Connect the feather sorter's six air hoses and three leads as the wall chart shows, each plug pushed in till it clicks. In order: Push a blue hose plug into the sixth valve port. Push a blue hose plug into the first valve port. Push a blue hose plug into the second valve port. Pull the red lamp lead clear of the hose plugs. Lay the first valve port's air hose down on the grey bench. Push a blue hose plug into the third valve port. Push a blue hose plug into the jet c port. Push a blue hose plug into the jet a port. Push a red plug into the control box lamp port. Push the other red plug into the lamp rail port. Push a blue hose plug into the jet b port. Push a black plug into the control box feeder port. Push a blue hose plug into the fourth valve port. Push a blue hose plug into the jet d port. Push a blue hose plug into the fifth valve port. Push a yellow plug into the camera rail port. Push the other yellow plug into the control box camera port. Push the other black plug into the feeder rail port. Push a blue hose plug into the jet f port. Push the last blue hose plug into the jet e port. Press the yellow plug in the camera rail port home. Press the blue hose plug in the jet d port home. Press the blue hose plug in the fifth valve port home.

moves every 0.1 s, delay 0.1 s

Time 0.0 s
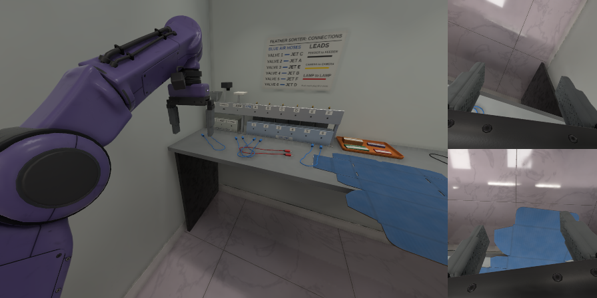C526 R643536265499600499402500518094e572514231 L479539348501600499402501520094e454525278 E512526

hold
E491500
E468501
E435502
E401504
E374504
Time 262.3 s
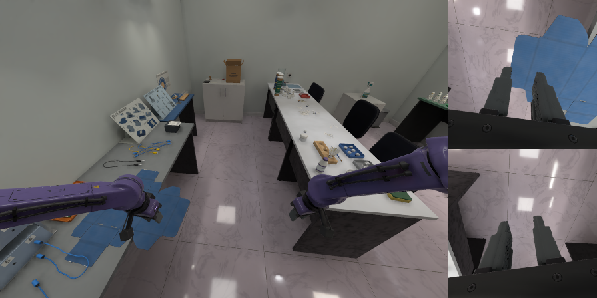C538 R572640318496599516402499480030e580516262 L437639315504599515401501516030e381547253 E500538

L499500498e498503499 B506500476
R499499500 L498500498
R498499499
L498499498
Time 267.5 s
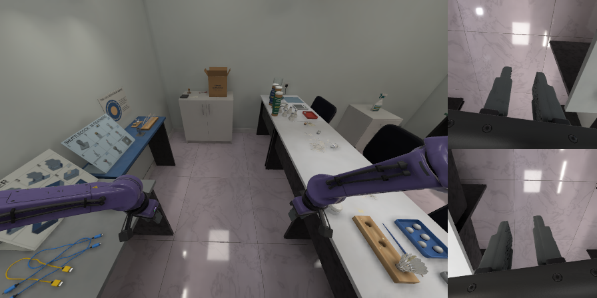C538 R572639319496599516402499480030e580516263 L437639315504599515401501516030e381548254 E500538

B520500542
R499500500 L499500499 B524501548
B527501555
B529501560
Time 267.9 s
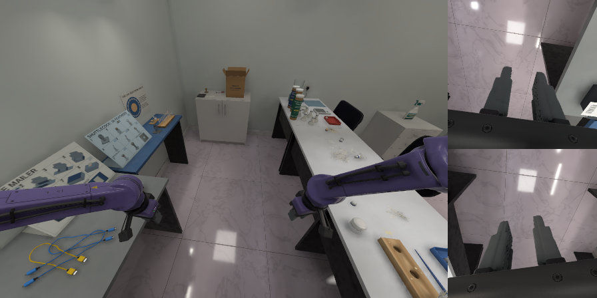C538 R572639319496599516402499480030e580516263 L437639315504599515401501516030e380548253 E500538

R499500502 B532502564
B535502570
B536502573
B538502577
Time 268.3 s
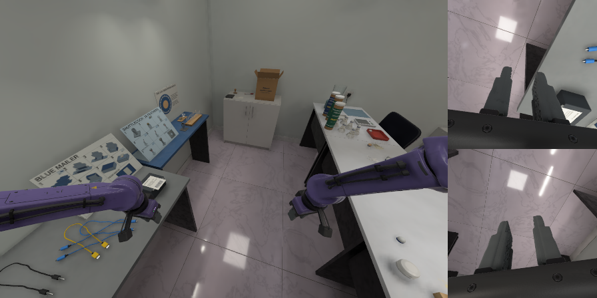C538 R572639319496599516402499480030e580516263 L437639315504599515401501516030e380548253 E500538

R499500500 L499500499 B540503581
B542503584
B542503586
B543504587
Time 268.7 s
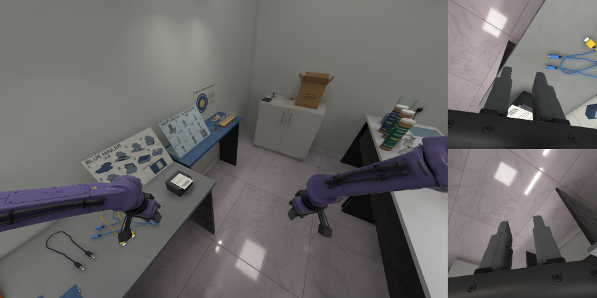C538 R571640319496599516402499480030e579516263 L436639314504599515401501516030e380548253 E500538

B544504589
B544504588
B544504587
L499500500 B543504587
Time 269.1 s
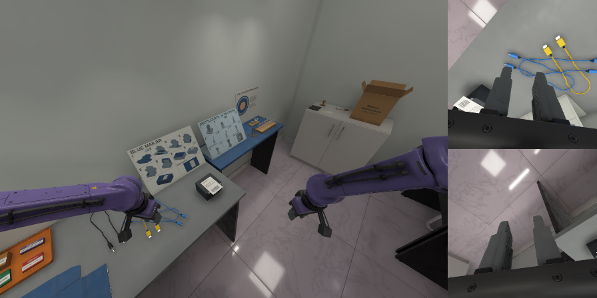C538 R571640319496599516402499480030e580516263 L436639314504599515401501516030e380548252 E500538

B543504585
R499499499 B542504584
B541504581
B539503578
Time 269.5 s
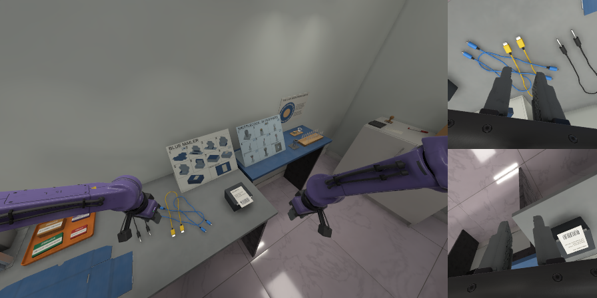C538 R571640319496599516402499480030e579516263 L436639314504599515401501516030e380548252 E500538

B537503573
B536503570
B534503567
B531502561
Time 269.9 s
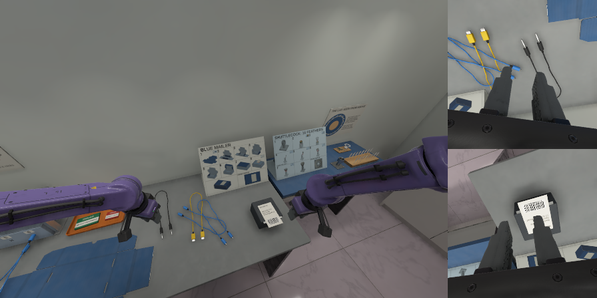C538 R571639319496599516402499480030e579516263 L436639314504599515401501516030e380548252 E500538

L500500500 B528502555
B525502550
B522502545
B519502538
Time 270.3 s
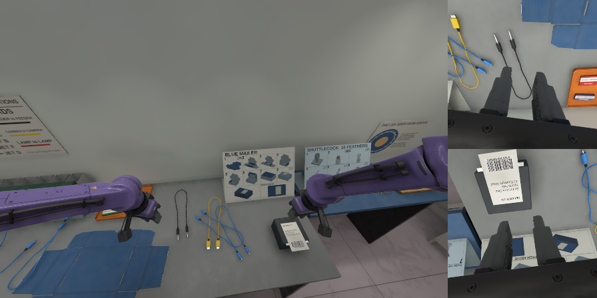C538 R571639319496599516402499480030e580516262 L437639314504599515401501516030e381548252 E500538

R501500499 B516501531
R501500499 L501500500 B512501525
B509501519
R501499498 B505501513
